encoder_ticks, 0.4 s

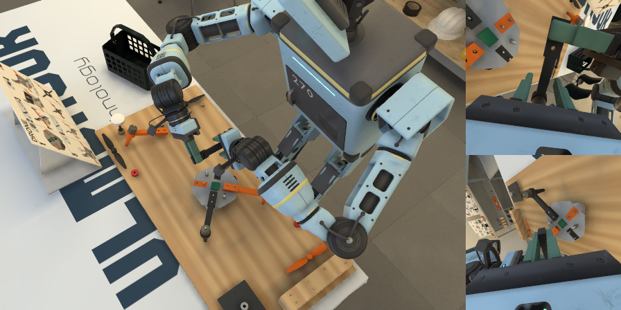R joints 79 43 -62 105 96 -64 51, 474 -79 959, -1 71 -71, 0 -71 -71, 14. L joints 78 24 -69 114 -108 63 80, 391 -76 960, -1 -70 -71, 0 -71 70, 42. Torso joints 453. Base. Camera 815 453 1946, -37 -41 -83, -81 59 7
2946,2536,1338,3248,3141,1323,2625,14,2941,2319,1262,3349,824,2763,2960,42,453,0,0,2048

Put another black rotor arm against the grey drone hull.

2946,2536,1338,3247,3142,1323,2625,0,2938,2312,1257,3345,810,2760,2962,2,453,0,0,2048
